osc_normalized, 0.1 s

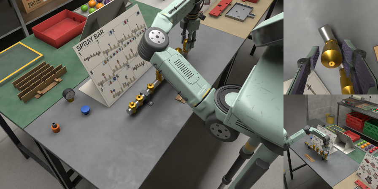R 580 -404 100, 0 0 -100, -90 44 0, 43. Base. Camera 191 548 830, 38 -55 -75, -82 -58 0

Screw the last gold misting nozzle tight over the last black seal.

[0.000, 0.000, 0.000, 0.000, 0.000, 0.008, 0.28, 0.000, 0.000, 0.000]
